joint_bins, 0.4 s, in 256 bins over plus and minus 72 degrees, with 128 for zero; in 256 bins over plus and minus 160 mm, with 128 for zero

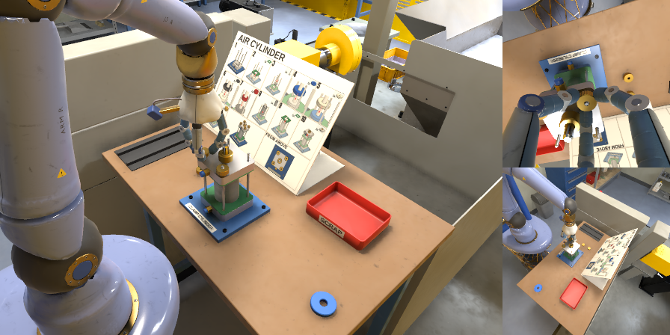R joints -7 4 9 118 -1 58 -22, 402 99 165, 0 0 -100, 78 63 0, 21, tips 0 -18 145, 17 9 146, -17 9 146. Torso joints 514. Base. Camera 1 -407 646, 57 52 -64, 69 -72 3

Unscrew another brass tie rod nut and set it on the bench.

129 128 129 128 128 128 107 9 128 134 124 122 125 123 136 123 122 128 128 128 128
